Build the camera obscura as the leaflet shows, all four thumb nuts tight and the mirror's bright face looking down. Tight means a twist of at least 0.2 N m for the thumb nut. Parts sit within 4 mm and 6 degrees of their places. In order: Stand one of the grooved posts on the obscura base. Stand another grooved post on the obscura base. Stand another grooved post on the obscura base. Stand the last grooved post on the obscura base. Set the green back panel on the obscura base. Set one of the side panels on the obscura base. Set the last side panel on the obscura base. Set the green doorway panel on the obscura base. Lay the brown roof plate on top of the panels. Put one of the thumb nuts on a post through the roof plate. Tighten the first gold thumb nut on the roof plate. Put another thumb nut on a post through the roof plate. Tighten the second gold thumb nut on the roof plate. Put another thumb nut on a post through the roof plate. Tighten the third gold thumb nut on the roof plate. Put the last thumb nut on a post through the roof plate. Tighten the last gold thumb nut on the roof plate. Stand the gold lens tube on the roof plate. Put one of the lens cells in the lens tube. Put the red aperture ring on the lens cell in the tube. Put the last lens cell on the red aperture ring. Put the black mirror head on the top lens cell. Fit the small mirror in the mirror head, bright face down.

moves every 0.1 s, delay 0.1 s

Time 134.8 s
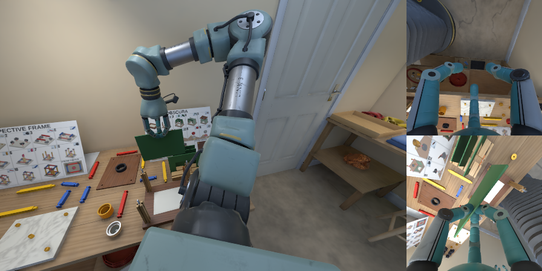C535 R459578358498600505527505404001t500490647i506505646m494505646e530503351 L381614207500600500436500423049t500533647i528484646m472484647e404565141 E420535

R506506495498500505500
R506504500
hold
R502500499500500501500
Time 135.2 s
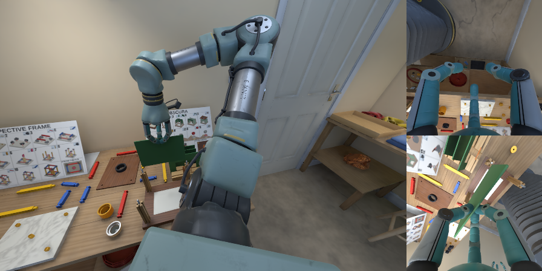C535 R461580354494600503527505404001t500490647i506505646m494505646e534506351 L381613207500600500436500423049t500533647i528484646m472484647e403565141 E420535

R501499498
hold
hold
hold
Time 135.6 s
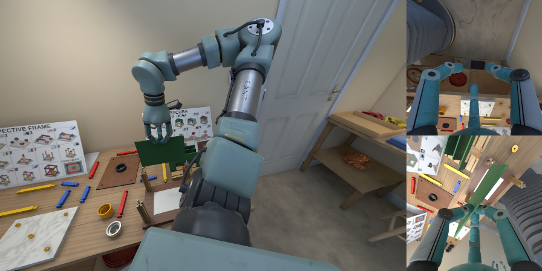C535 R461581354492600503527505404001t500490647i506505646m494505646e535507352 L381613207500600500436500423049t500533647i528484646m472484647e404565141 E420535

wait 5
R502498499501500502500
R503499500501500503500
hold
R502499500501500502500
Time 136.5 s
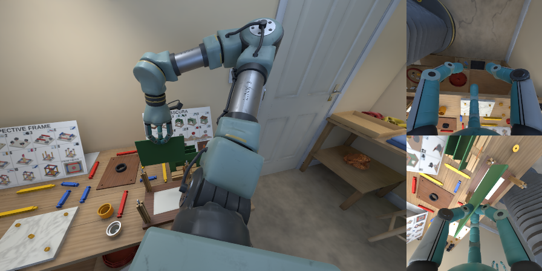C535 R461581354490599504527506404001t500490647i506505646m494505646e536507351 L381614207500600500436500423049t500533647i528484646m472484647e404565141 E420535

hold
hold
hold
hold
hold
